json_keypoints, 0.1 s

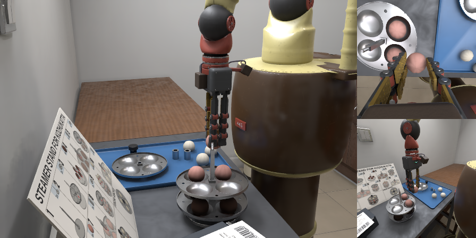R 395 175 171, 1 -1 -100, -11 -99 1, 38. Camera 799 912 490, -37 -88 -31, -92 39 -2
{"arm": {"points": [393.3, 175.7, 290.5, 397.7, 203.6, 170.3, 391.4, 145.6, 170.8]}}

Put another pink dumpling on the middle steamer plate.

{"arm": {"points": [391.1, 227.7, 289.5, 394.0, 254.4, 169.5, 388.4, 200.8, 169.5]}}
